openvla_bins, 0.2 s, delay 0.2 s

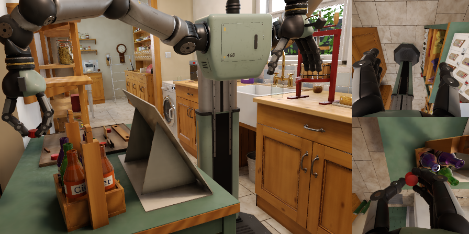R -358 30 650, 6 97 23, 90 -15 41, 24, tips 0 -19 144, 23 12 147, 0 23 149, -23 12 147. L 348 -147 773, 5 97 23, -96 11 -27, 126, tips 0 76 145, 23 -74 147, 0 -74 147, -23 -74 147. Base. Camera 1227, -5 -97 -23

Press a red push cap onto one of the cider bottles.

159 121 111 126 123 127 18 128 128 128 128 128 128 128 128 128 128 128 128 128 128 128 128 128 128 255 128 128 128 128 128 128 128 128 128 128 128 128 128 128 128
